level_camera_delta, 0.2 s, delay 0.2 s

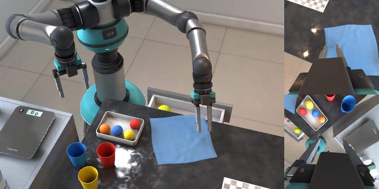R -268 954 942, 0 100 0, -89 0 -45, 80. L 193 1126 894, 4 82 -56, -99 -4 -13, 28. Camera 1923, -2 72 69, 100 3 0

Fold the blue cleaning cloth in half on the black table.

R500500500 L516520494499503499500
